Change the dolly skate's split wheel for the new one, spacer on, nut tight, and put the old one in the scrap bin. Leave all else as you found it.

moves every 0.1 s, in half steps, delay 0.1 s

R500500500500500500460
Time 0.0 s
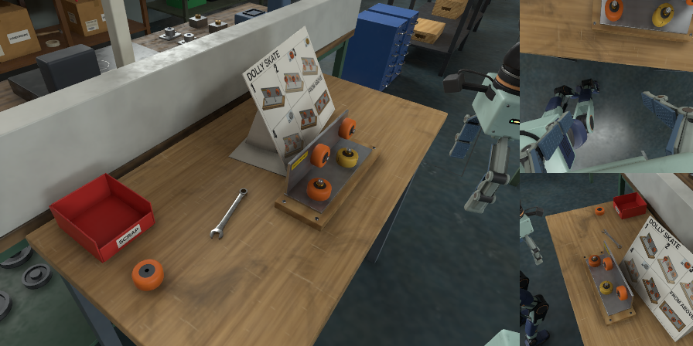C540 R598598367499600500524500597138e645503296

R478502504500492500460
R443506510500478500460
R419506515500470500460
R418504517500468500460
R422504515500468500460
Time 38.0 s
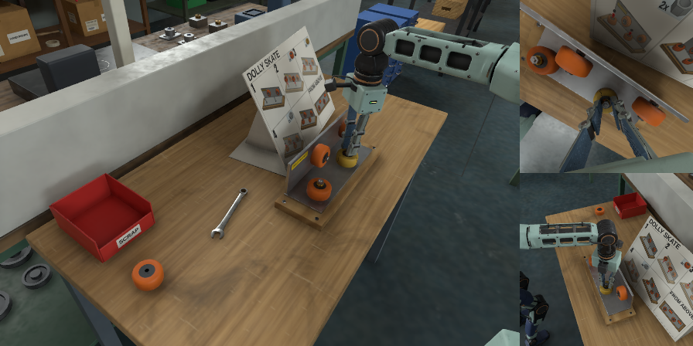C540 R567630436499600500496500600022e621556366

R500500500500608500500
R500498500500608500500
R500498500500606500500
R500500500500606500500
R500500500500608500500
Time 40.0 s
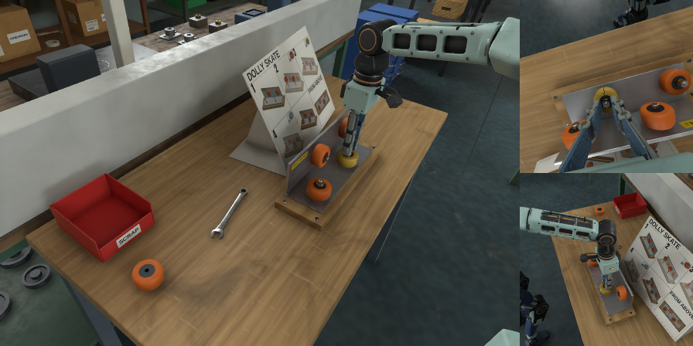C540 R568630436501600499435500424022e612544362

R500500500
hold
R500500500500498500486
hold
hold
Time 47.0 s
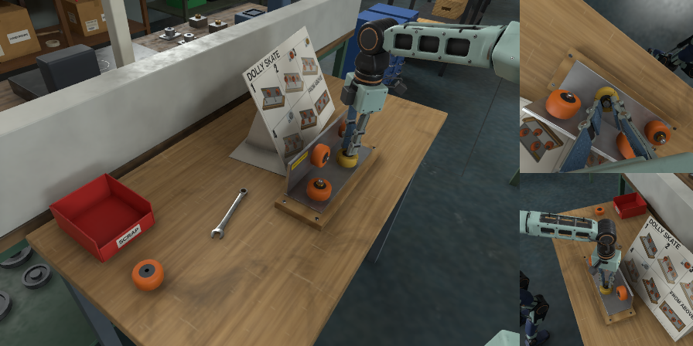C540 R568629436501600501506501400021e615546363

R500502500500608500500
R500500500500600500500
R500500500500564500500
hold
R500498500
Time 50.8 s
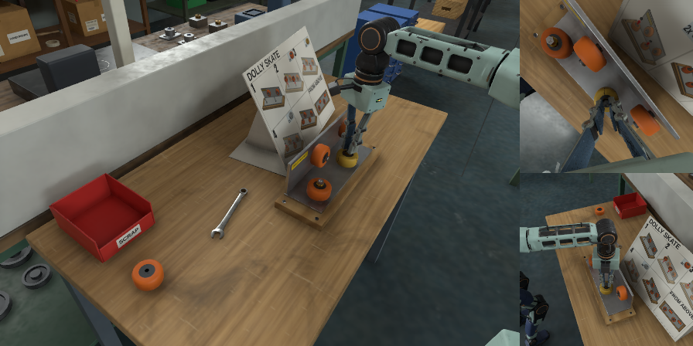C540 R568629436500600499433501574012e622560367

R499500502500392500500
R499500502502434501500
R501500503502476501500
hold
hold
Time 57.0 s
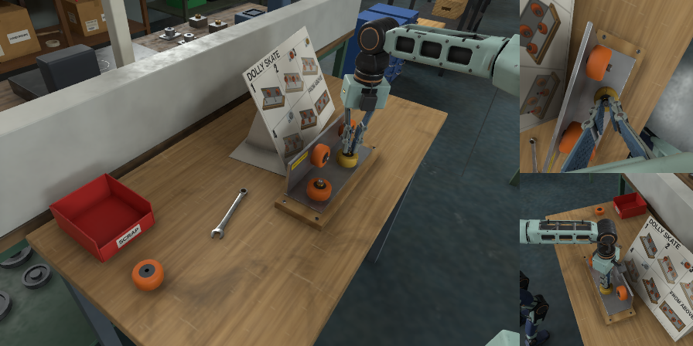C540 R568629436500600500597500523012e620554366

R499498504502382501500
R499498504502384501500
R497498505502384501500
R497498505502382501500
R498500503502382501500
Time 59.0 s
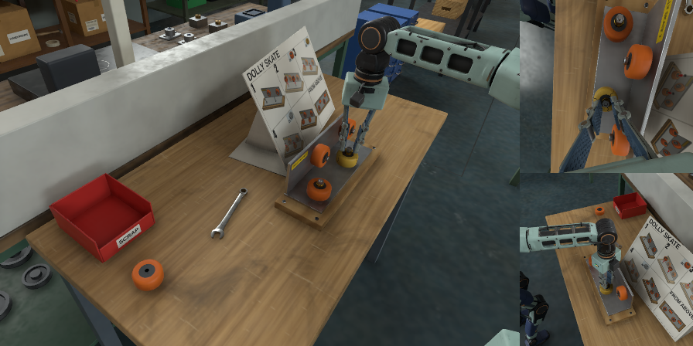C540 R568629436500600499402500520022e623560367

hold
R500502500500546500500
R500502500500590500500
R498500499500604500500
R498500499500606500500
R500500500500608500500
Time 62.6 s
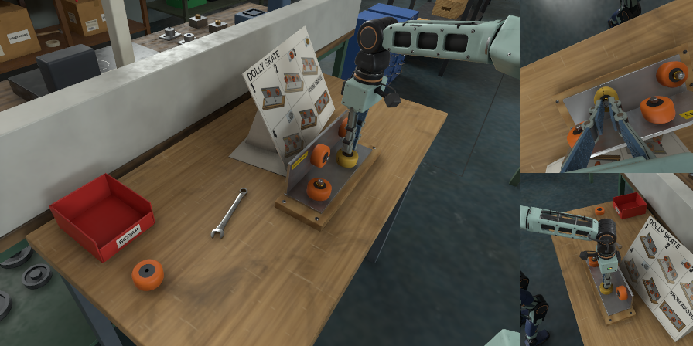C540 R568629436501600499433500425012e612544362

hold
R502498501500450500500
R501498503500402500500
R501498503500386500500
R502498501502384501500
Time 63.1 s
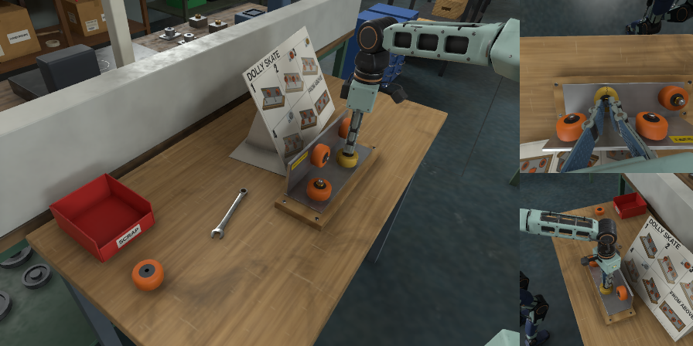C540 R568629436502600500485500401012e614546363

R502498501502384501500
R501498503500384500500
R501498503500384500500
R501498503500382500500
R501498503500384500500
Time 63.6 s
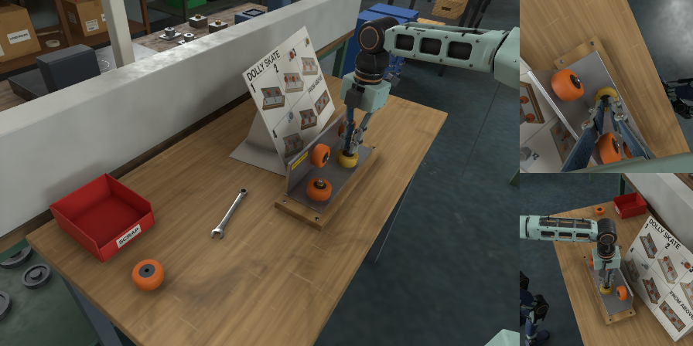C540 R568629436501600501580500441012e618550365

R501498503500384500500
R501500503500384500500
R501500503500384500500
R499500502500386500500
R499500502500384500500
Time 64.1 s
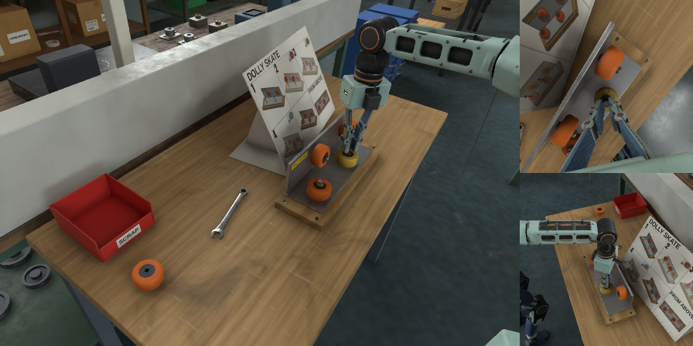C540 R568629436500600501590500544012e620554366

R499500502499384502500
R499500502499384502500
R499500502502384501500
R499500502502384501500
R498500503500382500500
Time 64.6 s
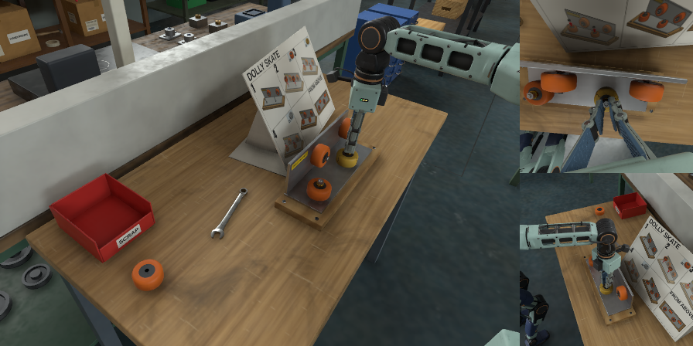C540 R568629436499600500502500600012e622558367

R498500503500384500500
R498498503500386500500
R498498503502386501500e498496499
R499500502502382501500
R497500501502392501500
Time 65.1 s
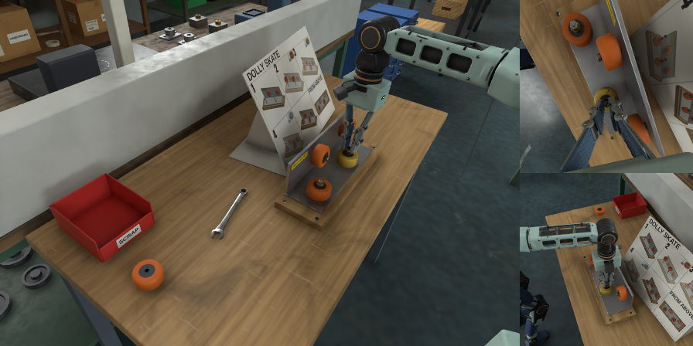C540 R568629436500600499413500549012e622560367

R497500501500432500500
R499500502500476500500
hold
hold
R499500502500500500515
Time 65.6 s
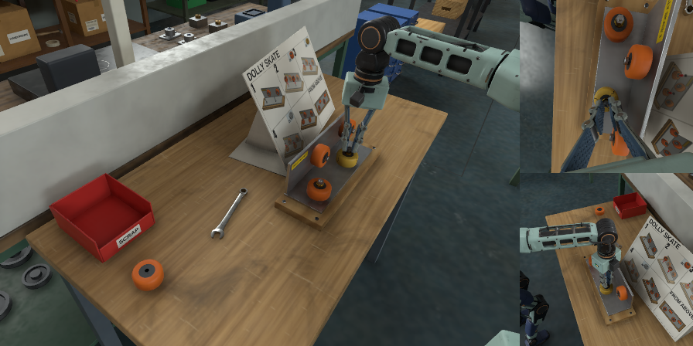C540 R568629436500600498402501520012e622561367

R499500502500500500509
hold
R498500499
hold
hold
hold
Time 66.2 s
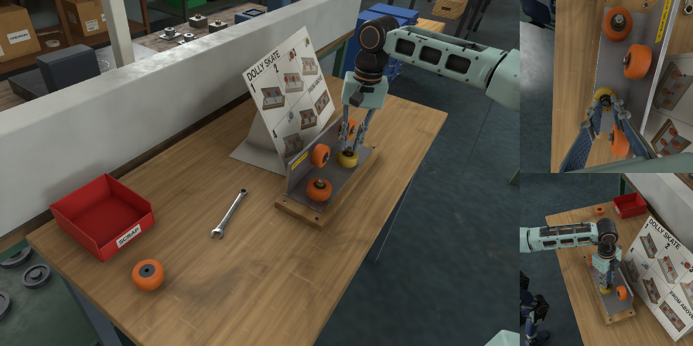C540 R567628436500600499402501520022e622561367

R500500500500550500500
R500500500500598500500
R500500500500614500500
R500500500500614500500
R501500498500618500500
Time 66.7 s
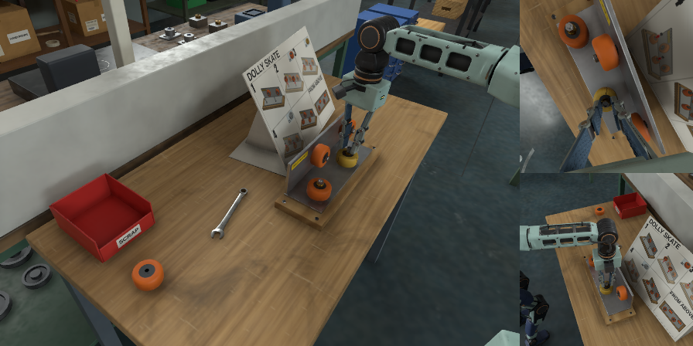C540 R567629436499600499445501583021e621558367

R501498498500618500500
R502498501500616500500
R500500500500614500500
R500500500500618500500
R500500500500616500500
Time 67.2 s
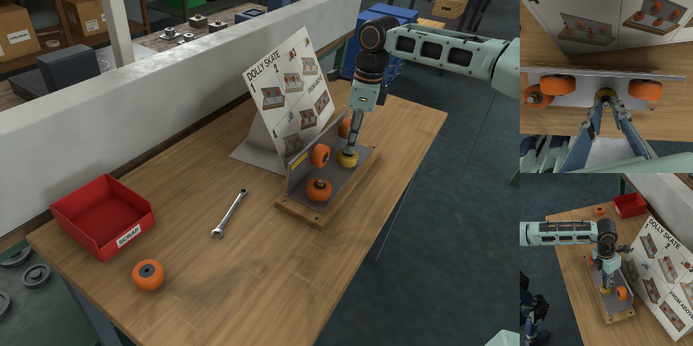C540 R567628437499600500549500587021e620554366

R500500500500616500500
R499500502500614500500
R500500500500616500500
R500500500500618500500
R500500500500614500500
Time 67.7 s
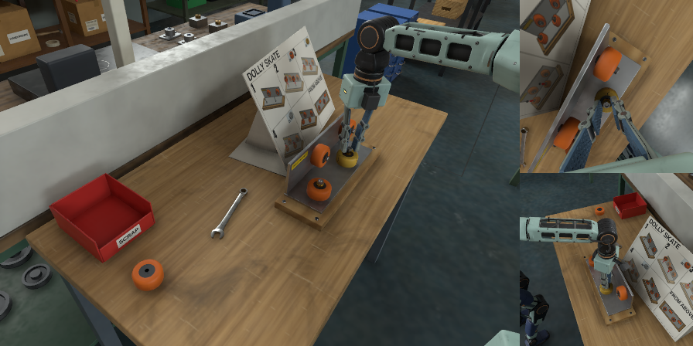C540 R568628437500600501600500497021e617550364

R500500500500616500500
R500500500500616500500
R500500500500616500500
R500500500500616500500
R501498498500614500500e498490496
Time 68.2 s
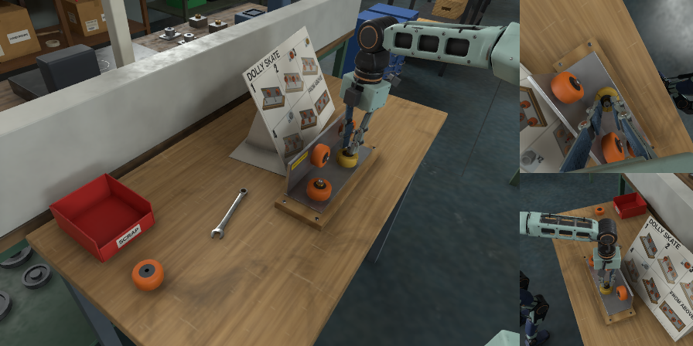C540 R568629437501600500543500410021e614547363

R500498500500614500500e506498499
R502502501500616500500
R500502500500616500500
R498500499501610498500
R498498499500568500500
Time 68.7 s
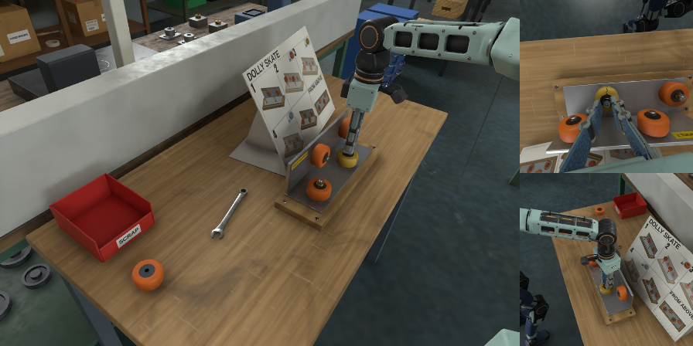C540 R568629436501600499442500418021e613544362

hold
R502500501
hold
R500500500500500500486
R500500500
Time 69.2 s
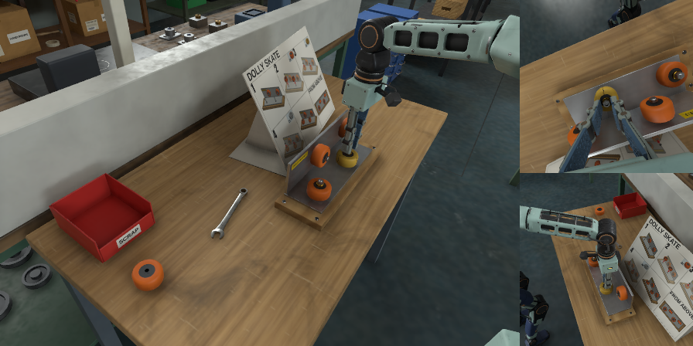C540 R568628436501600499434500425018e613544362

hold
hold
hold
hold
R500500500500452500500
R502500501500402500500
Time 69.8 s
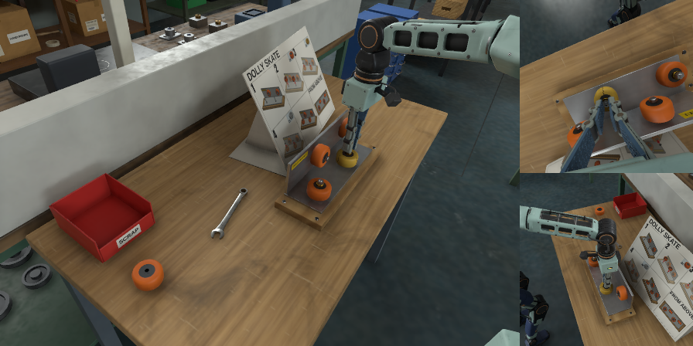C540 R568628436501600499437500422012e613544362

R502500501500386500500
R502500501500386500500
R502500501502386501500
R501500503502384501500
R501500503500384500500
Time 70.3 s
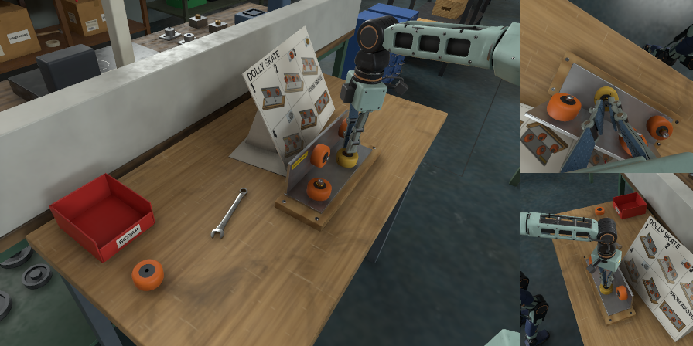C540 R568628436501600501538500408012e617548364

R501500503500384500500
R501500503500384500500
R501500503500384500500
R499498504500384500500
R499498504500384500500
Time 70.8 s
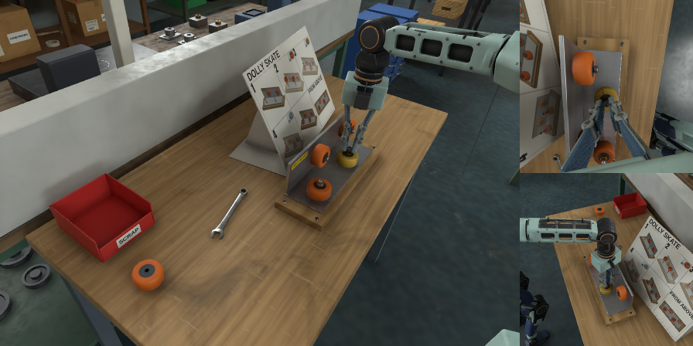C540 R568628436500600501600500491012e619553365

R499498504502386501500
R499498504501384503500
R498498503501382503500
R499498502502384501500
R499496502502386501500
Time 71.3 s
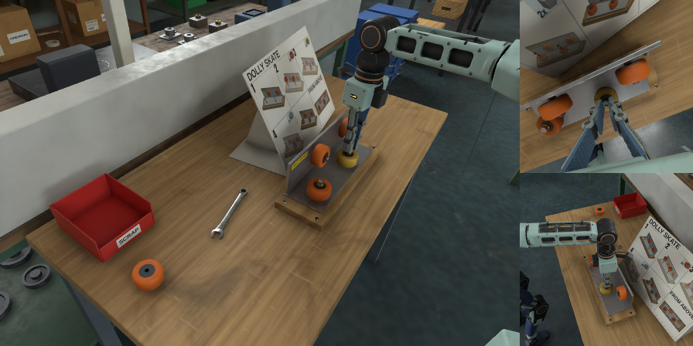C540 R568628436499600500554501584012e622557366

R499496502500382500500
R498496503500382500500
R496496502502384501500
R497496501502386501500e501500498
R497496501502382501500
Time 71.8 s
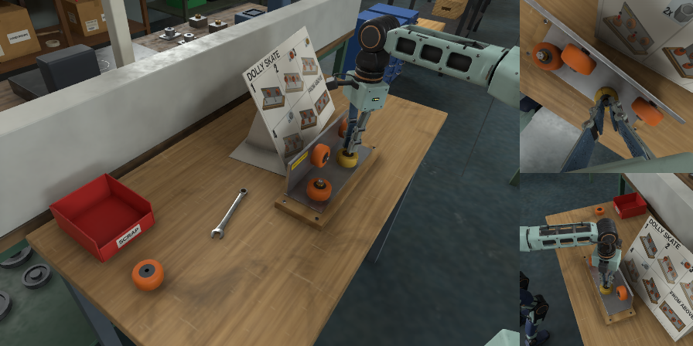C540 R568628436499600499451501587012e622559367

R497498501500384500500
R500502500500390500500
R500502500500432500500
R500500500500476500500
R500500500
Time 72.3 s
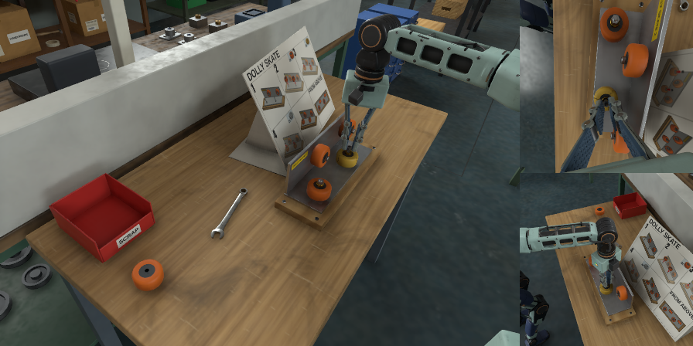C540 R568628436500600499402500520012e622561367

hold
R500498500
R500486500
R503474499500502500500
R513478495500514500500
R527488492500528500500
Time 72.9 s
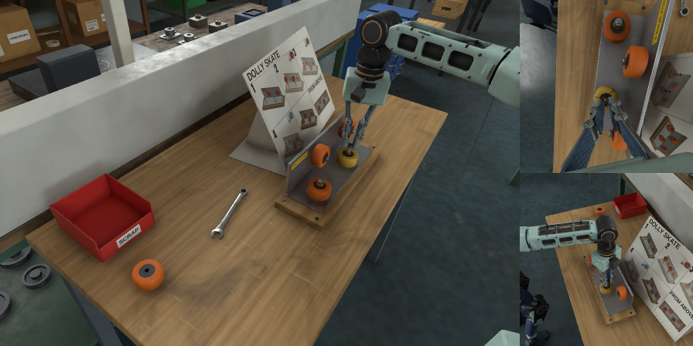C540 R568624436500600499402500522012e623559367

R533496491500534500500
R530496491499534502500
R528500490497532501500
R528506490498530499500
R528510490500530500500
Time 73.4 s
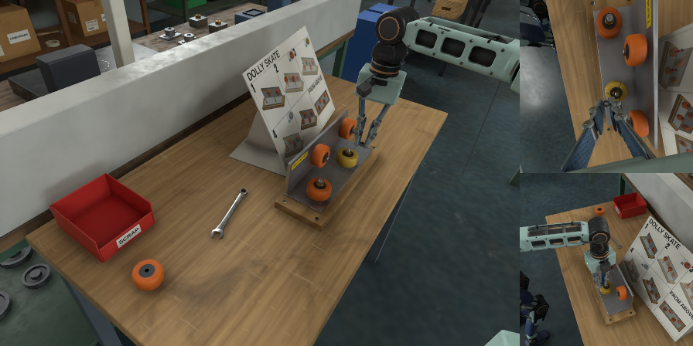C540 R576623433499600499414500550012e631556364

R531512490500530500500
R531510490500530500500
R528510490500530500500
R523518491500530500500
R516526494498528499500
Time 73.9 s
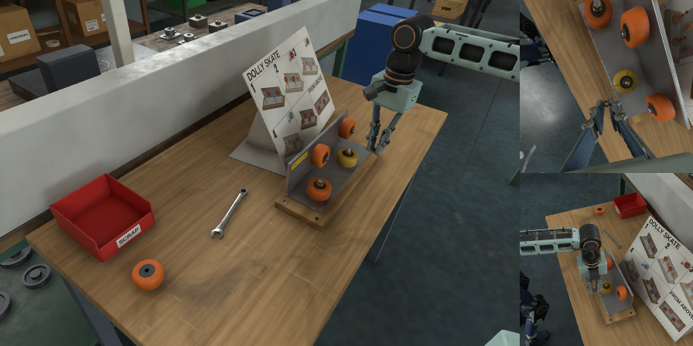C540 R584626431499600499431500573012e639555361

R515530496498526499500
R513532495500526500500
R516532494502528501500
R515534496500528500500
R512546496500530500500
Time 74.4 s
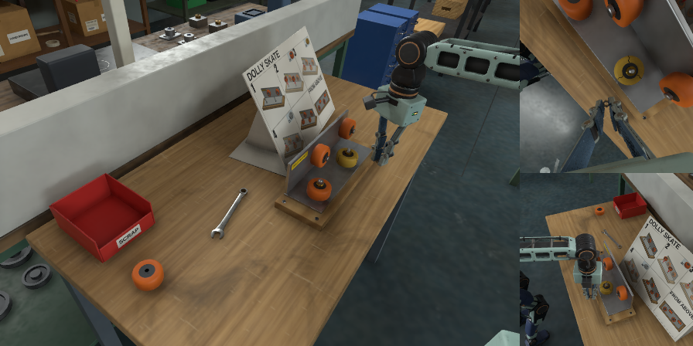C540 R588635430499600499453500588012e642557360

R504560498500530500500
R501552498500518500500e498506503
R500534500e492492502
R500514500
hold
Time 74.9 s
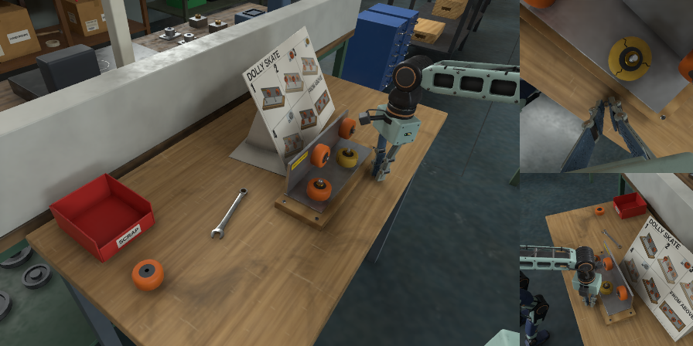C540 R589647429499600499468500595012e642558361

hold
hold
hold
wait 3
R500500500500502500500
hold
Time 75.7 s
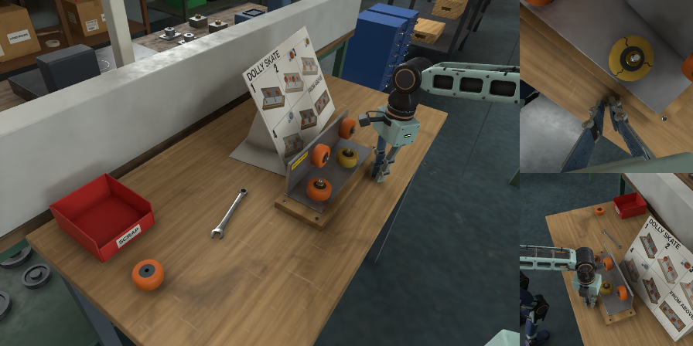C540 R589647429499600499468500595012e642558361

R500502500
R499504502
hold
R500504500
hold
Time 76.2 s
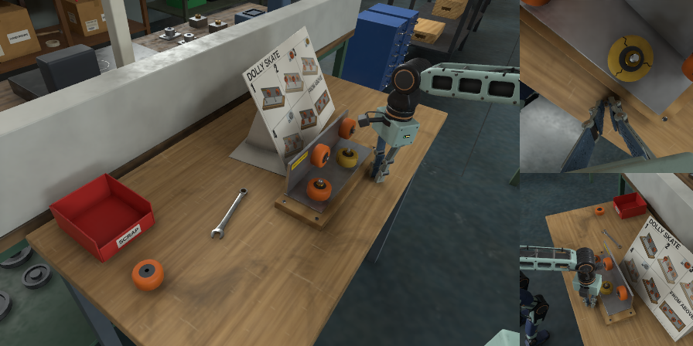C540 R589648429499600499469500595012e641558361

hold
hold
R500498500500500500515
R500498500500500500513
hold
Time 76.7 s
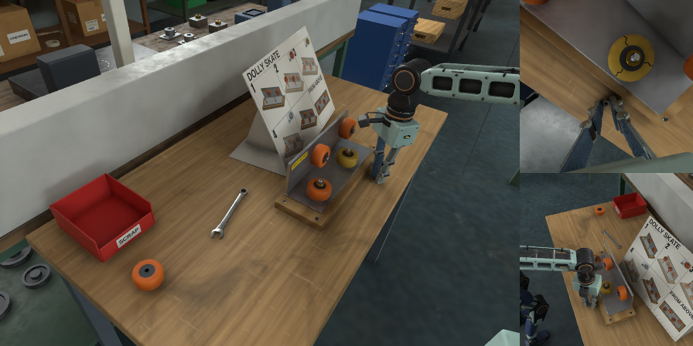C540 R589648429499600499469500595028e642558361

hold
hold
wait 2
R500470500500504500500
R498442499500510500500
R494434501500518500500
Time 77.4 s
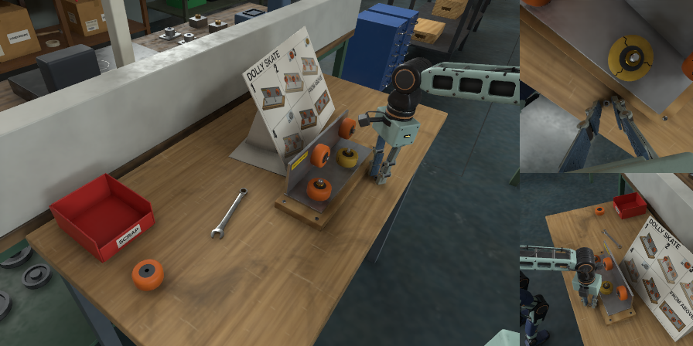C540 R589643429499600499471500596026e641555360

R491444503500526500500
R488446504500528500500
R487448501500528500500
R482462505500528500500
R474478509500528500500
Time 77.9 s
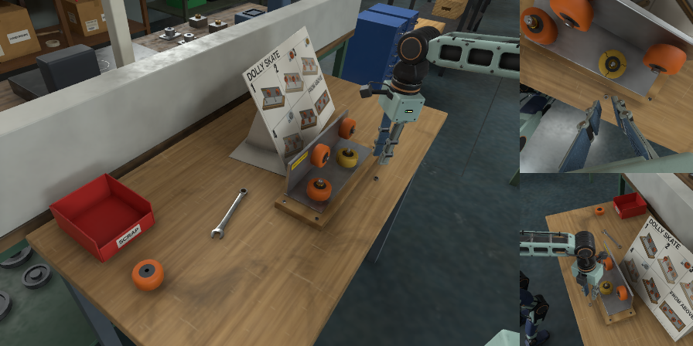C540 R586628430499600500495500600026e637548359

R471486511498526499500
R471484511500526500500
R473484511500528500500
R474486509500528500500
R469494510500532500500
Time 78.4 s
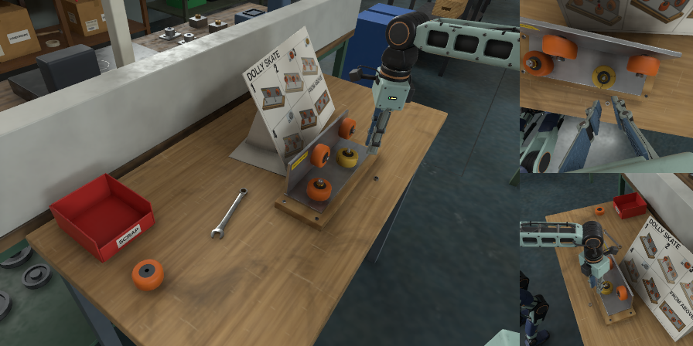C540 R579624433499600500520500598026e629548361

R462500513500536500500
R459504514500536500500
R461508512502534501500
R470518509502530501500
R484528506500522500500
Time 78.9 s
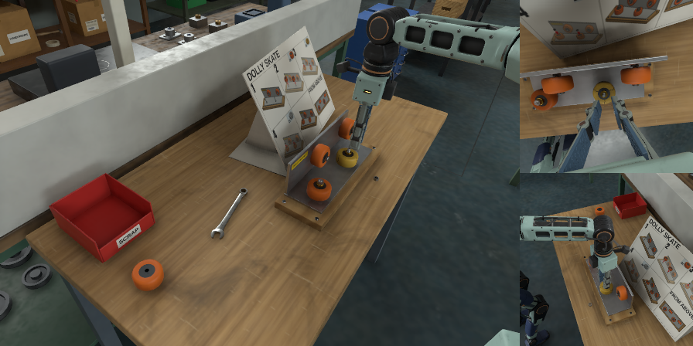C540 R569624436499600500550500586026e619550364

R495534504
R498530499
R501518498
hold
hold
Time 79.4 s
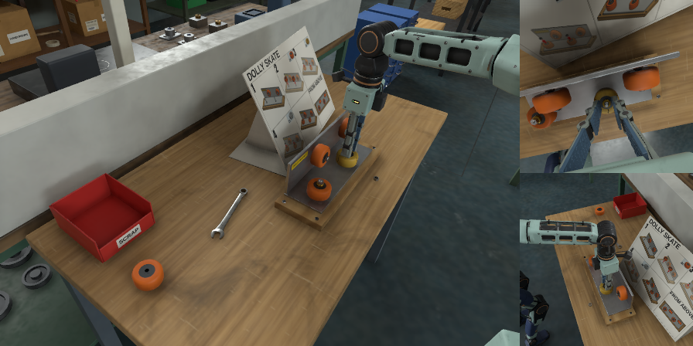C540 R568631436499600500556501583025e619553365

hold
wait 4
R500500500500502500500
R500500500500502500484
hold
R500502500
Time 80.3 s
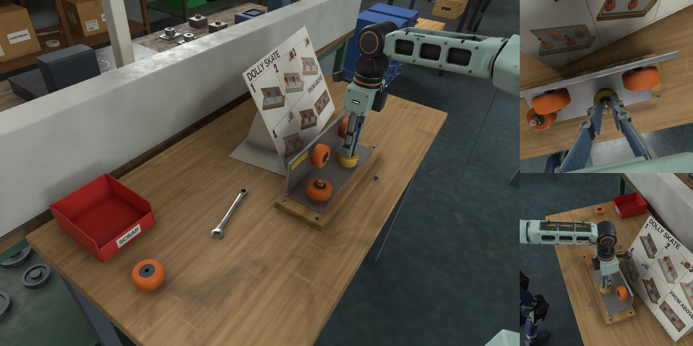C540 R568631436499600500557501582017e619552365

hold
hold
R500502500500500500493
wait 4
R500498500
R499492502
R499486502
R499482502
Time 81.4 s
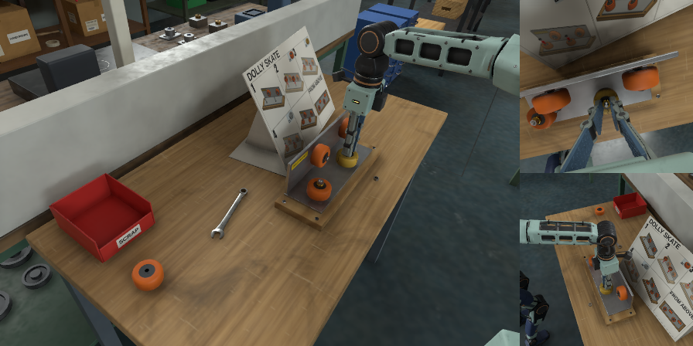C540 R568630437499600500557501582017e619552365

R500476500
R500474500
R500482500
hold
hold
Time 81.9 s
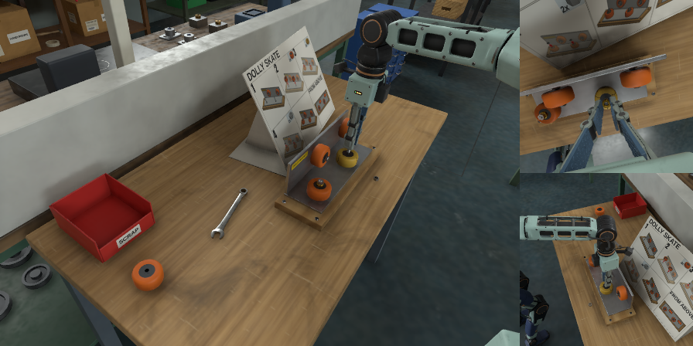C540 R568625437499600500557500582017e618550364

R500500500
R504498498
R518494481
R533490462
R538496455
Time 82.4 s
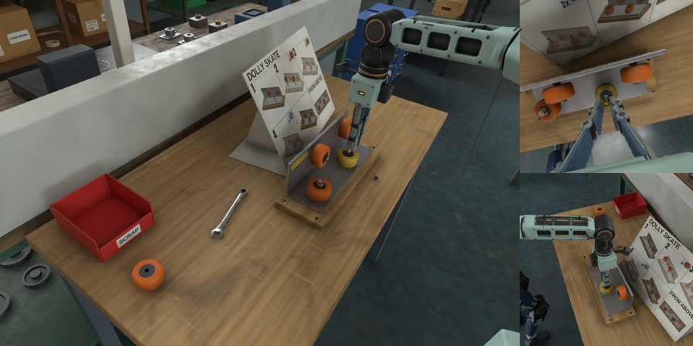C540 R571624433499600501557500582017e624546362

R534508458
R530516460
R531522461
R530544463
R526572469
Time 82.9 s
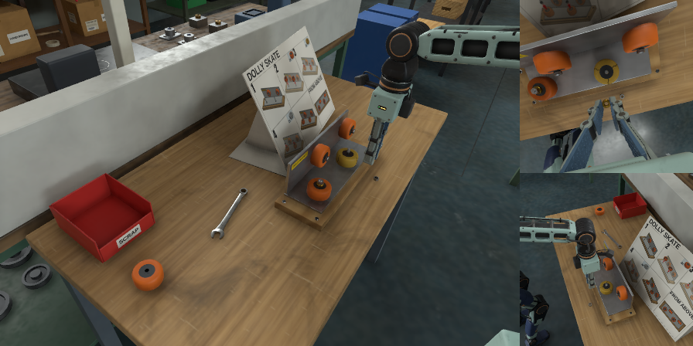C540 R580630422499600501557500582017e636542356

R515580481
R506572492
R501550498
R500532500e496508507
R500516500
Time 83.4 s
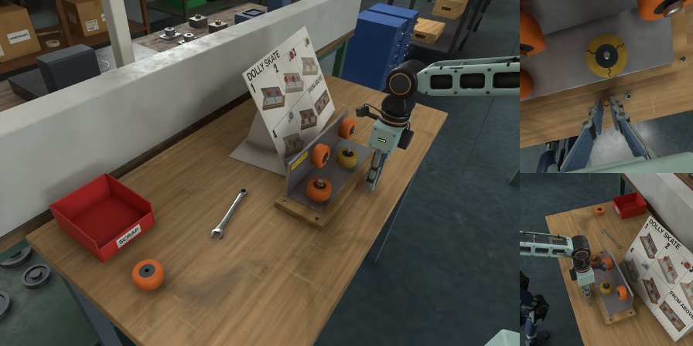C540 R582646419499600500557501582017e639547358

hold
hold
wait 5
R500502500
R500504500
hold
